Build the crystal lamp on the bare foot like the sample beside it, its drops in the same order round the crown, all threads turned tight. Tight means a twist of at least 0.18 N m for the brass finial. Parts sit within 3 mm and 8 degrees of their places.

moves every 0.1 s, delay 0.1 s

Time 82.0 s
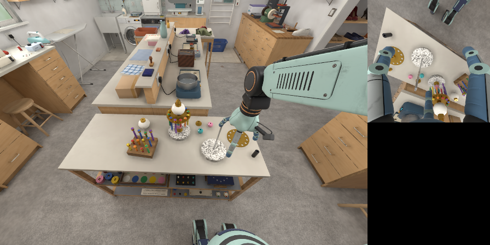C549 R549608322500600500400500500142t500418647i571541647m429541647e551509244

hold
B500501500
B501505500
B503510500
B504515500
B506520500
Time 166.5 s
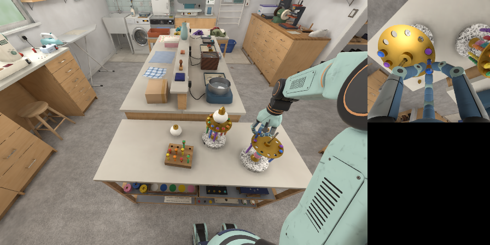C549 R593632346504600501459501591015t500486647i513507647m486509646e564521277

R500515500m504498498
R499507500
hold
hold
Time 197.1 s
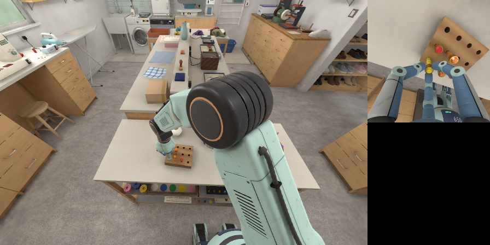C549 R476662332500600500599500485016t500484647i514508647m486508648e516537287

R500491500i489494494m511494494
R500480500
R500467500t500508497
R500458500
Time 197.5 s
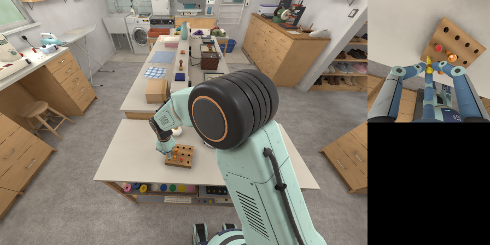C549 R476656332500600500599500485014t500485646i514508646m488507646e518533284

R502456500
R506459500500500500500
R519466499
R533472497
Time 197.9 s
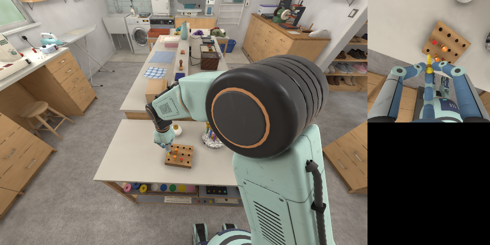C549 R478638332500600500599500485014t500485646i514508646m488507646e525525277

R542476496
R547479496
R549481496
R549482496
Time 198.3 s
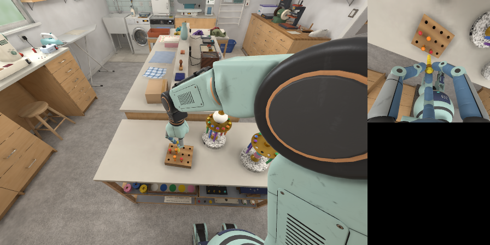C549 R494629331500600500599500485014t500485646i514508646m488507646e534519270

R549482495
R550483495
R550484496
R550485496
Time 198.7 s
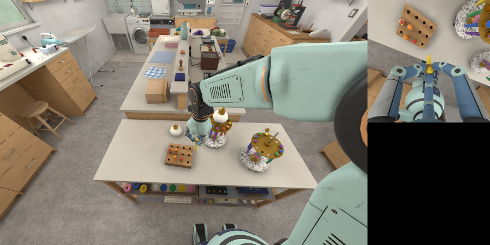C549 R515621329499600500599501485014t500485646i514508646m488507646e544513260

R550486496
R551487495
R552488496
R552490496
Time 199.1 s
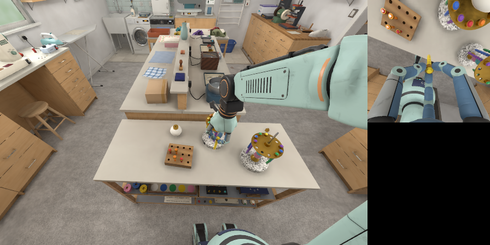C549 R537615327499600500599501485014t500485646i514508646m488507646e550510252

R552493495
R553494496
R553495496
R553497496
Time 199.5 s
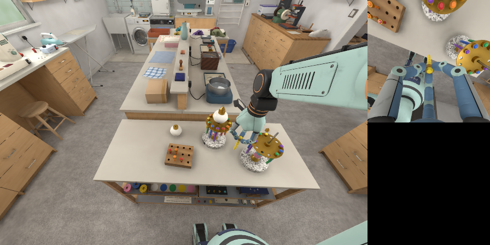C549 R560611325499600500599501485014t500485646i514508646m488507646e552510248

R553500496
R553502496
R550503496
R546505496
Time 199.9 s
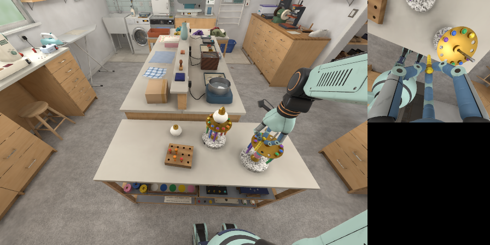C549 R582610323499600500599501485014t500485646i514508646m488507646e554510251

R534504498
R522503499
R510502500
R503501500
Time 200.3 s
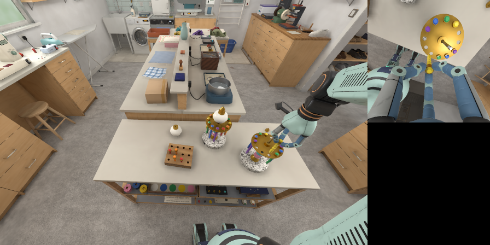C549 R598612322499600500599501485014t500485646i514508646m488507646e558512255

hold
hold
R501505499501498500500t500507497i491495496m509496496
R502509498502495500500t500506498i492496497m507497497
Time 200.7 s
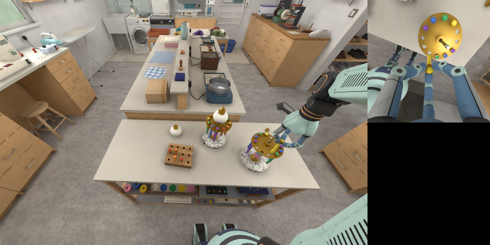C549 R599613322500600501599500486014t500485646i514508646m487507646e558512255

R503513498502494501500t500505498i493497497m506497497
R502515498502495501500t500504498i494497497m506497497
R501515499m505497497
R500515500t500503498i495497497
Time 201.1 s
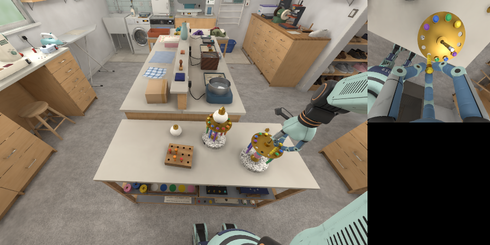C549 R599618321499600503600502493015t500485646i514509647m487508647e559512256

R500522500i495497498m505498498
R500529500
R500533500
R500532500t500503499
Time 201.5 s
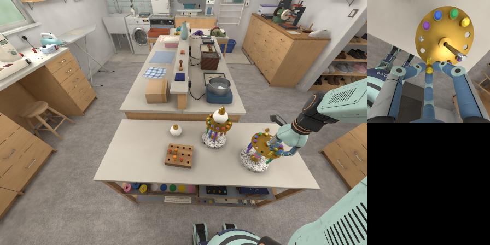C549 R600631321499600503600502493015t500485646i514509647m487508647e563514262

R500524500
R500514500
R500506500i495498498m504498498
hold
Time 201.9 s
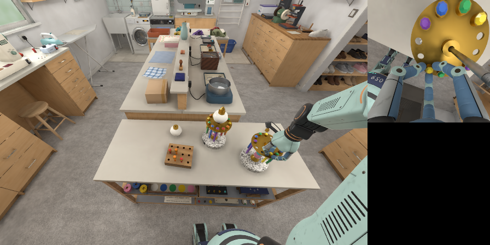C549 R600638321499600503600501493015t500485646i514509647m487508647e565516266

hold
R500496500t500502499i497498498m503499499
R500489500t500501500i499499500m501499500
R500477500500498500500t500499500i501500500m499500500
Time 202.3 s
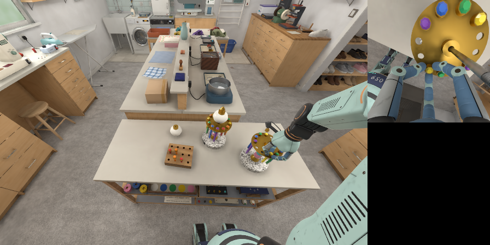C549 R600636321499600503600501493016t500485646i515509647m486508647e564516265

R499467500500496500500t500497500i503502500m497502500
R497466500499495500500t500495500i504503500m496503500
R492471501499495500500t500491500i508504500m492505500
R478484505500494500500i505503500
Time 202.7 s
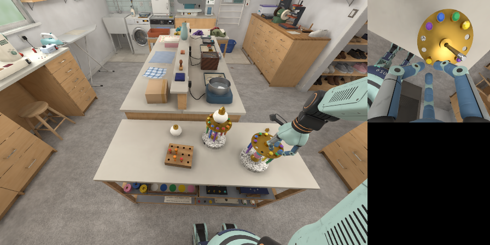C549 R599624321499600503600501499024t500481647i518511647m483510647e561513260

R463498508500493500500
R453507509499492500500i501500500m498501500
R449511510499492500500
R448514510500491501500
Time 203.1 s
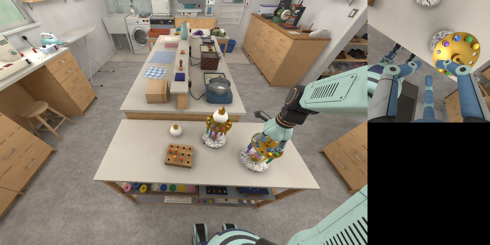C549 R582623325499600502600501510035t500475647i522513647m478513647e557512256

R448516510500491501500
R448517510500492501500
R448517510500492500500
R449517511500491500500
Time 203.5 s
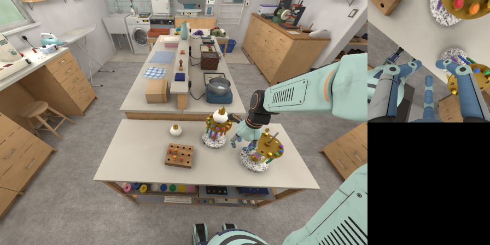C549 R560630329499600501597500522035t500475647i522513647m478513647e553513260

R448518511500491501500
R448519510500491501500
R449518510500492501500
R449518510500492501500
